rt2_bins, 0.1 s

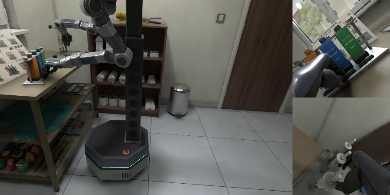R 543 -596 844, 0 0 -100, -1 -100 0, 39, tips 15 20 124, 24 73 125, 7 74 126, -10 40 66, -21 39 59. L 438 51 790, 58 -2 -82, -82 2 -58, 0, tips 12 -48 121, 21 -48 125, 4 -53 127, -12 -47 121, -28 -49 110. Base. Camera -144 1173 1199, -5 -89 -45, -100 3 5

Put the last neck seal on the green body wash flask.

0 128 128 128 128 128 128 152 128 128 128 128 128 128 128 128 128 128 128 128 128 128 128 128 128 128 128 128 128 255 128 128 128 128 128 128 128 128 128 128 128 128 128 128 128 128 128 128
